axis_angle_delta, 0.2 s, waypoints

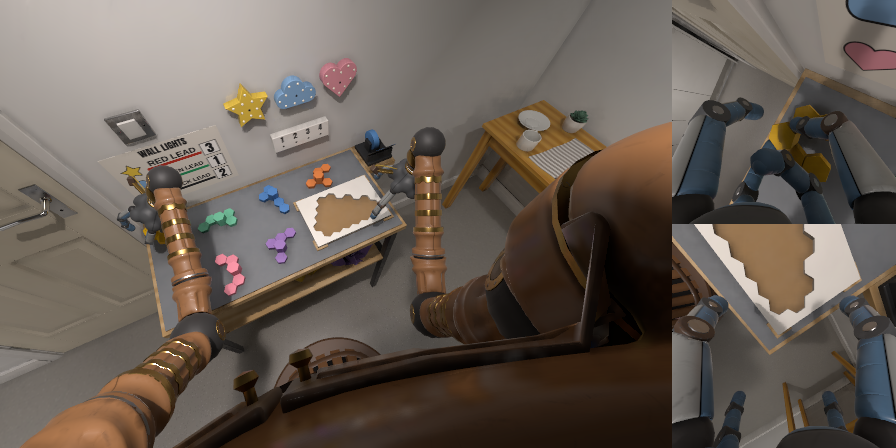R 536 -426 129, 13 1 -99, 27 -96 3, 195, tips 0 -110 179, 109 0 179, 0 109 179, -109 0 179. L 736 382 100, 14 56 -82, 97 -24 0, 32, tips 0 25 179, 52 0 179, 0 -26 180, 26 0 113. Base. Camera 98 -25 916, 46 -18 -87, -36 -93 0

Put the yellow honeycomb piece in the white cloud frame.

right rotation: -0.54 -0.84 0.04 0.1
left position: -0.1 -0.8 1.3; rotation: 0.01 0.03 -1.00 2.0; gripper: 1.7; thumb: 0.0 -0.8 -0.4; index: 0.0 0.0 0.0; middle: 0.0 1.0 -0.5; ring: 0.0 0.0 0.0
base: 0.0 0.0 0.0
